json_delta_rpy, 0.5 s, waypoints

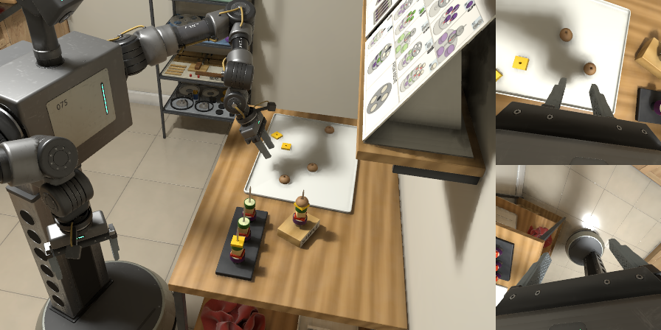R 402 -309 224, 0 0 -100, -57 -82 0, 110. L 491 401 97, 52 14 -84, 26 -97 0, 44. Base. Camera 1005 -741 1053, -35 69 -63, 88 48 3

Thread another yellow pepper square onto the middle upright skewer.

{"right": {"position": {"x": 0.1, "y": -0.5, "z": -0.4}}, "left": {"position": {"x": -2.5, "y": 156.1, "z": -37.6}, "rotation": {"roll": 0.1, "pitch": -0.2, "yaw": -0.7}}}
